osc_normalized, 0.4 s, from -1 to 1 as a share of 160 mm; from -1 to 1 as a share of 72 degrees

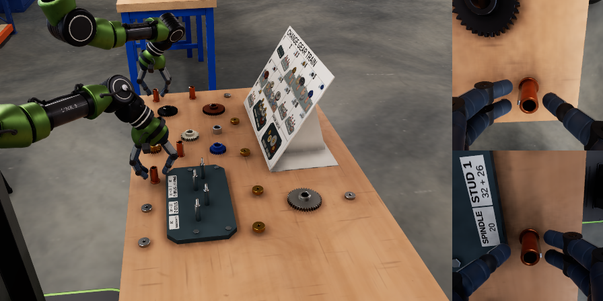R 367 24 36, 0 1 -100, -100 -2 0, 35, tips 0 -27 145, 12 25 146, -12 25 146. L 354 514 37, 0 0 -100, -99 11 0, 32, tips 0 25 146, 12 -24 146, -12 -24 146. Base. Camera 469 -949 698, 7 84 -53, 99 -10 -2

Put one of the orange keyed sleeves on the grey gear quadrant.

[0.000, 0.000, 0.000, 0.000, 0.000, 0.000, 0.66, 0.000, 0.028, 0.000, 0.000, -0.034, 0.000, 0.000, -0.034, 0.000, 0.000, 0.000, 0.000, 0.000, 0.000, 0.000, 0.74, 0.000, -0.037, 0.000, 0.000, 0.035, 0.000, 0.000, 0.035, 0.000, 0.000, 0.000, 0.000]
